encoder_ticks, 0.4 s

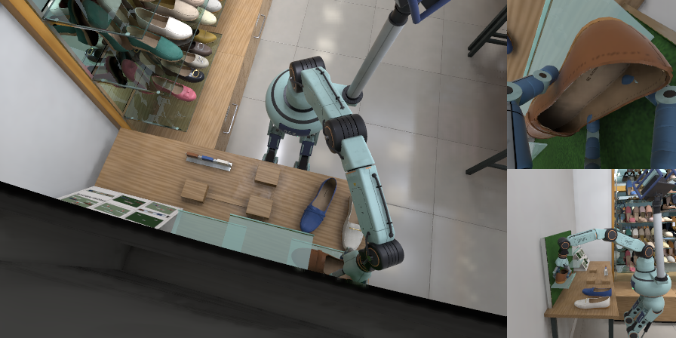R joints -27 52 43 -17 71 29, 646 262 211, 21 -15 -97, 98 5 21, 79, tips 0 -51 148, 35 29 147, -39 25 147. Torso joints 280. Base. Camera 737 -12 1291, -33 -9 -94, -24 97 -1
1744,2637,2543,1849,2859,2376,79,0,-51,148,35,29,147,-39,25,147,280,0,0,2048

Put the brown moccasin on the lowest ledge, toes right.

1741,2660,2533,1834,2852,2369,64,0,-20,141,29,15,146,-27,3,142,280,0,0,2048
